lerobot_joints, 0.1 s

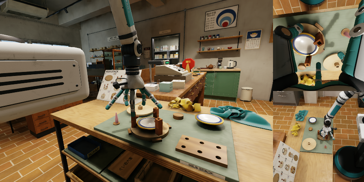R joints -4 33 123 0 24 -26, 485 35 127, 0 0 -100, 87 50 0, 125, tips 0 -71 147, 112 -36 129, 41 57 147, -42 57 147, -112 -37 129. Torso joints 849. Base. Camera 40 -279 325, 81 54 -22, 55 -84 -4
{"j1.pos": -4.5, "j2.pos": 32.6, "j3.pos": 123.3, "j4.pos": 0.3, "j5.pos": 23.8, "j6.pos": -25.8, "grip.pos": 79, "thumb_x.pos": 0.0, "thumb_y.pos": -70.6, "thumb_z.pos": 147.1, "index_x.pos": 112.5, "index_y.pos": -36.5, "index_z.pos": 129.5, "middle_x.pos": 41.5, "middle_y.pos": 56.6, "middle_z.pos": 147.1, "ring_x.pos": -41.7, "ring_y.pos": 57.1, "ring_z.pos": 147.1, "little_x.pos": -112.4, "little_y.pos": -36.7, "little_z.pos": 129.5, "t1.pos": 848.7, "forward.pos": 0.0, "left.pos": 0.0, "turn_left.pos": 0.0}

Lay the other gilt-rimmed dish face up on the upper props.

{"j1.pos": -1.0, "j2.pos": 32.3, "j3.pos": 120.2, "j4.pos": 0.1, "j5.pos": 27.2, "j6.pos": -26.3, "grip.pos": 89, "thumb_x.pos": 0.0, "thumb_y.pos": -78.1, "thumb_z.pos": 147.0, "index_x.pos": 111.8, "index_y.pos": -36.4, "index_z.pos": 129.9, "middle_x.pos": 46.4, "middle_y.pos": 63.0, "middle_z.pos": 147.1, "ring_x.pos": -46.6, "ring_y.pos": 63.6, "ring_z.pos": 147.1, "little_x.pos": -111.9, "little_y.pos": -36.3, "little_z.pos": 130.1, "t1.pos": 848.6, "forward.pos": -0.1, "left.pos": 0.0, "turn_left.pos": 0.0}
